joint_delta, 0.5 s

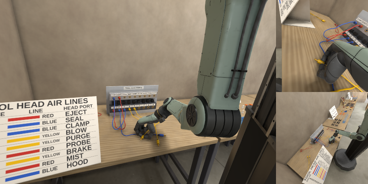R joints 63 -13 89 39 -69 -71, 325 -184 -3, 0 16 -99, 100 -3 0, 2, tips 23 40 128, 25 68 129, 8 53 85, -13 48 76. Torso joints 830. Base. Camera 103 386 491, 41 -85 -32, -89 -45 6

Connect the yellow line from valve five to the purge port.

R498489551491470528498t500506498i501494499m500500493r500501494
